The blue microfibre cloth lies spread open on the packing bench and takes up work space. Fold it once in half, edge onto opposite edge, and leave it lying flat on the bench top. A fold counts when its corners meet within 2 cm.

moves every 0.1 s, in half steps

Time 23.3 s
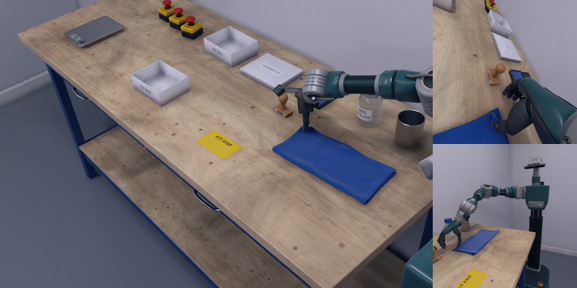C541 R546755557500600499502501600060t515509624i521585626m504584626r487585622l472587609e610684481

R502446514
R500434504
R500426498
R500418498e498462492
R502408496e498460492
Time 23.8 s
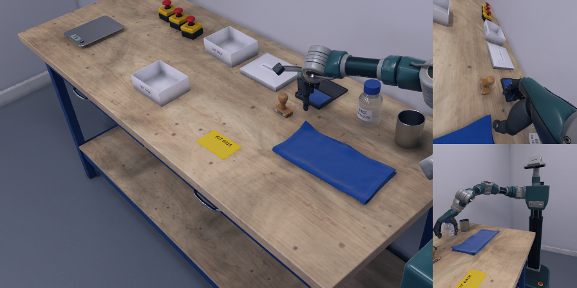C541 R546738559499600500502500600060t515509624i521585626m504584626r487585622l472587609e610677481

R502408496
R500440496
R500476496
hold
hold
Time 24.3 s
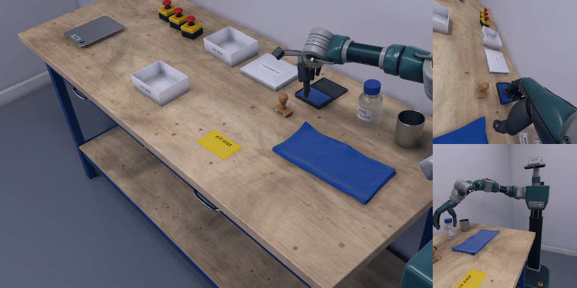C541 R546728559500600499502501600060t515509624i521585626m504584626r487585622l472587609e610672479

hold
hold
hold
R530500464
R562502430
R584502410
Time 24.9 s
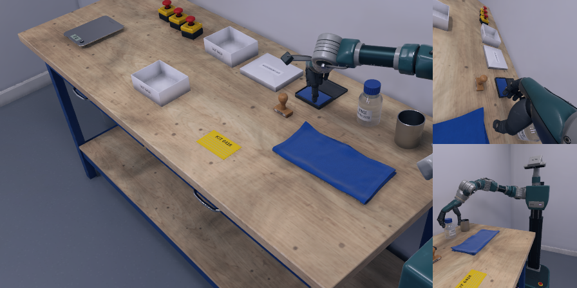C541 R553728551500600500502500600060t515509624i521585626m504584626r487585622l472587609e620670479

R582502408
R576504410498500498500
R574502410
R576502410
R578502410e598520465
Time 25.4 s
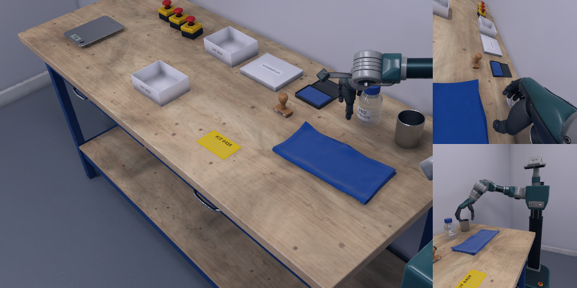C541 R572728529500600501502499600060t515509624i521585626m504584626r487585622l472587609e647671474

R578502410e594526461
R572500416e586534462
R546500442e556528474
R518500474e524512488
hold
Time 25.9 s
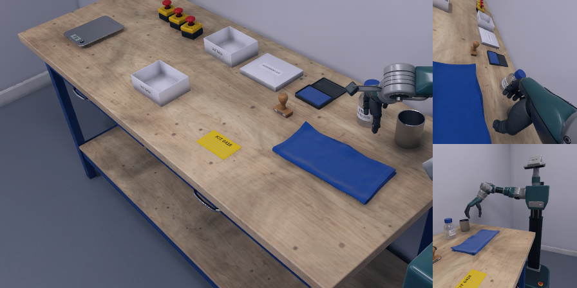C541 R584728515500600501502499600060t515509624i521585626m504584626r487585622l472587609e664677467

R498500498498500500500
hold
hold
hold
hold
R498498498
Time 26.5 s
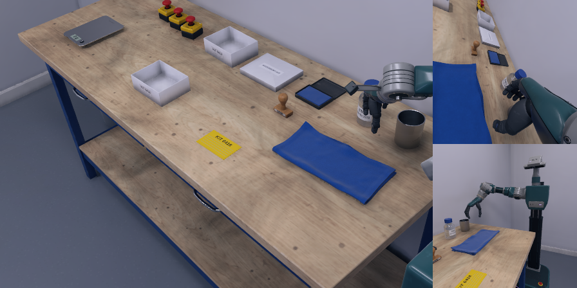C541 R584728515500600500502500600060t515509624i521585626m504584626r487585622l472587609e664677467

hold
hold
hold
hold
hold
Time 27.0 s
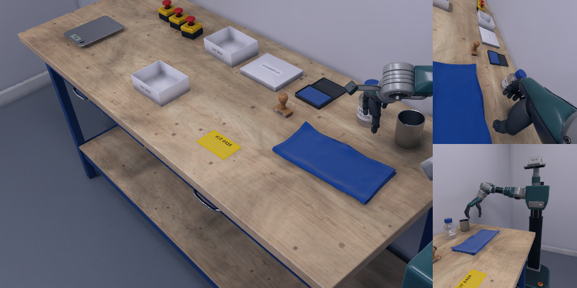C541 R584728516500600500502500600060t515509624i521585626m504584626r487585622l472587609e664677467

hold
hold
hold
hold
hold
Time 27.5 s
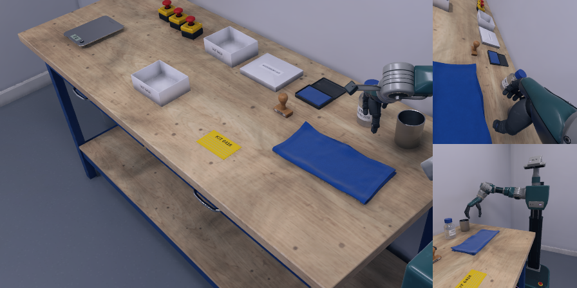C541 R584728516500600500502500600060t515509624i521585626m504584626r487585622l472587609e664677467

done
